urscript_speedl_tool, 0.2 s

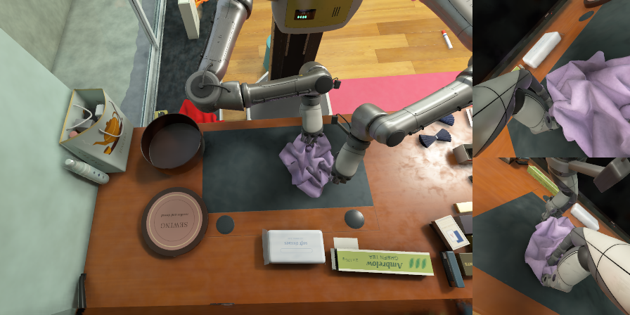R 213 839 400, 0 100 0, 4 0 -100, 10, tips 15 31 134, 17 68 136, 7 47 80, -11 44 71. L 276 839 255, 0 100 0, 39 0 92, 11, tips 15 -30 135, 17 -67 136, 7 -47 80, -11 -43 71. Camera 856, -6 93 36, 100 7 0

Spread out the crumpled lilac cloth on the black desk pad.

speedl(in_tool([0.003, 0.000, -0.006, 0.00, 0.00, 0.00]), a=5) # right
rq_move(251) # right
set_thumb([0.003, 0.018, 0.001]) # right
set_index([0.003, -0.022, -0.004]) # right
set_middle([0.000, 0.000, 0.000]) # right
set_ring([0.000, 0.000, 0.000]) # right
speedl(in_tool([0.000, 0.000, 0.000, 0.00, 0.00, 0.00]), a=5) # left
rq_move(254) # left
set_thumb([0.006, -0.009, 0.001]) # left
set_index([0.003, 0.016, 0.004]) # left
set_middle([0.000, 0.000, 0.000]) # left
set_ring([0.000, 0.000, 0.000]) # left
